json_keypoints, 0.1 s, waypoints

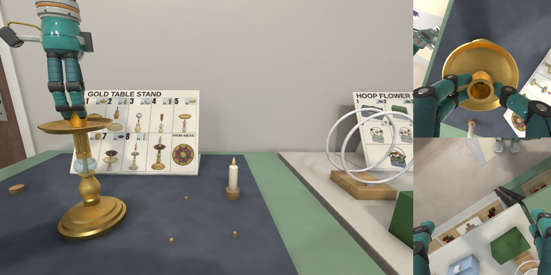R 423 -302 313, 0 0 -100, 0 100 0, 126, tips 0 -75 146, 12 74 147, -12 74 147. L 374 448 249, 0 0 -100, 60 80 0, 25, tips 0 21 145, 12 -21 146, -12 -21 146. Base. Camera 188 49 294, 82 50 -26, 52 -85 0
{"right": {"points": [423.1, -302.6, 432.8, 423.3, -375.4, 312.7, 423.4, -229.3, 313.0], "thumb": [0.0, -74.9, 145.6], "index": [11.5, 73.7, 146.7], "middle": [-11.5, 73.7, 146.7]}, "left": {"points": [373.5, 447.9, 369.5, 387.0, 465.5, 249.4, 360.2, 429.8, 249.5], "thumb": [0.0, 20.9, 145.1], "index": [11.5, -21.1, 146.3], "middle": [-11.5, -20.7, 146.1]}, "base": [0.0, 0.0, 0.000]}

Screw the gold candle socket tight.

{"right": {"points": [423.8, -303.1, 432.8, 423.6, -376.1, 312.8, 423.9, -230.0, 312.9], "middle": [-11.5, 73.6, 146.8]}, "left": {"points": [373.3, 446.2, 368.4, 387.9, 449.3, 248.4, 358.8, 442.6, 248.4], "thumb": [0.0, 9.2, 141.1], "index": [11.5, -11.6, 143.3], "middle": [-11.5, -11.4, 142.9]}, "base": [0.3, -0.2, 0.000]}
